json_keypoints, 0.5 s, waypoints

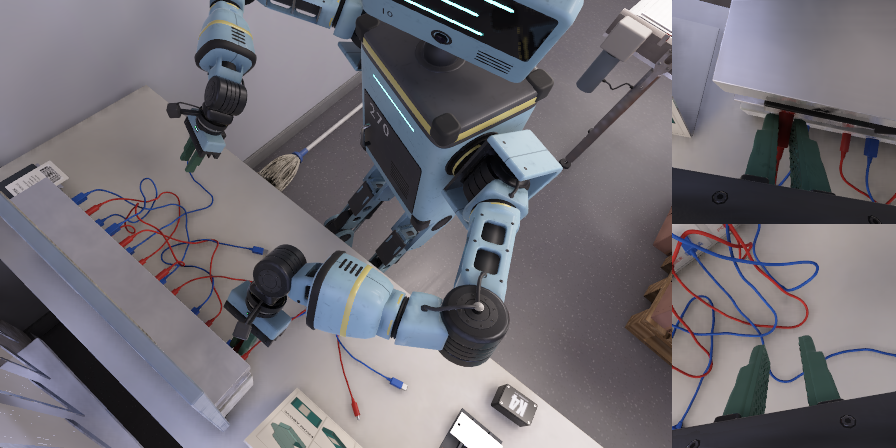R 539 -176 153, 52 1 -86, 1 -100 0, 27. L 583 289 175, 45 20 -87, 40 -91 0, 12. Base. Camera 623 493 1008, -34 -38 -86, -88 45 15
{"right": {"points": [476.7, -177.0, 255.5, 538.4, -153.0, 152.7, 538.8, -199.8, 152.7]}, "left": {"points": [529.2, 265.4, 278.9, 589.9, 274.9, 174.6, 577.1, 303.8, 174.6]}, "base": [0.0, 0.0, 0.000]}

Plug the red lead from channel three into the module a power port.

{"right": {"points": [478.8, -176.6, 254.6, 540.2, -152.6, 151.7, 540.7, -199.4, 151.7]}, "left": {"points": [530.1, 266.1, 278.0, 589.6, 281.4, 174.5, 581.5, 299.7, 174.5]}, "base": [0.2, 0.0, 0.000]}
